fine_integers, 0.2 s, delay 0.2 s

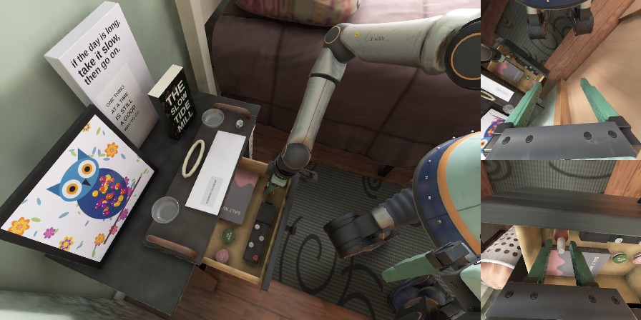R 311 -384 56, 19 -18 -97, 71 71 0, 35. L 347 -11 497, 0 0 -100, 0 100 0, 80. Camera 504 -91 817, -17 -48 -86, -91 42 -5
31126,-38442,5619,11035,26730,-1428,3547,34738,-1068,49671,8,-31414,0,8000

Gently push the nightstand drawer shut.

31135,-38459,7033,11024,26724,-1436,3548,34748,-1083,49688,9,-31419,0,8000
